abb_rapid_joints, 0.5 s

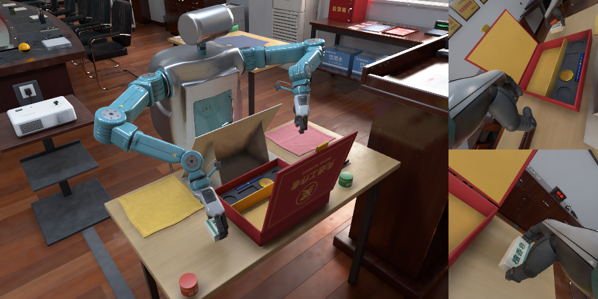R joints 102 57 -112 99 52 -51 71, 582 -326 82, -1 2 -100, 98 -18 -1, 70, tips 15 2 125, 21 87 126, 4 87 125. L joints 108 57 -96 124 72 -58 39, 480 161 201, 0 0 -100, -82 57 0, 19, tips 17 -23 106, 17 -70 108, 6 -44 74. Torso joints 258. Base. Camera 1229 -755 854, -68 50 -53, 61 79 -5
T_ROB_R: MoveAbsJ [102.1,57.4,-112.0,99.4,51.9,-51.3,71.1], vmax, fine, tool0;
T_ROB_R: g_MoveTo 69.9;
T_ROB_R: Set_thumb [15.0,2.0,124.7];
T_ROB_R: Set_index [21.4,86.7,125.5];
T_ROB_R: Set_middle [4.1,87.1,125.3];
T_ROB_L: MoveAbsJ [108.4,56.6,-96.3,123.8,72.5,-57.8,38.6], vmax, fine, tool0;
T_ROB_L: g_MoveTo 18.9;
T_ROB_L: Set_thumb [17.2,-22.9,106.0];
T_ROB_L: Set_index [17.1,-70.1,108.1];
T_ROB_L: Set_middle [6.1,-43.6,74.2];
Set_torso [258.5];
Set_base [0.0,0.0,0.0];

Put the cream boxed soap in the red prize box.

T_ROB_R: MoveAbsJ [107.3,59.0,-110.9,104.7,75.1,-42.9,32.9], vmax, fine, tool0;
T_ROB_R: g_MoveTo 55.1;
T_ROB_R: Set_thumb [15.1,10.4,125.2];
T_ROB_R: Set_index [21.3,81.3,125.6];
T_ROB_R: Set_middle [4.1,83.4,124.7];
T_ROB_L: MoveAbsJ [108.5,56.6,-96.2,123.8,72.5,-57.9,38.6], vmax, fine, tool0;
T_ROB_L: Set_thumb [16.9,-22.8,106.5];
T_ROB_L: Set_index [17.6,-70.2,108.1];
T_ROB_L: Set_middle [6.1,-43.6,74.3];
Set_base [-0.1,-0.2,0.0];
